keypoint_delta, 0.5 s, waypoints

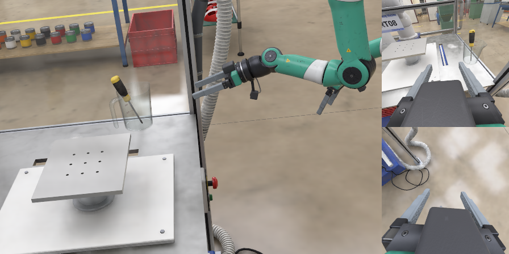R 433 905 1678, -30 92 25, 64 0 77, 80. L -40 634 1354, -93 35 9, 10 1 99, 69. Base. Camera 1609, -5 49 87, 100 10 0

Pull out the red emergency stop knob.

R500500501499500499499500499 L500500501499499499500499499 B449421575
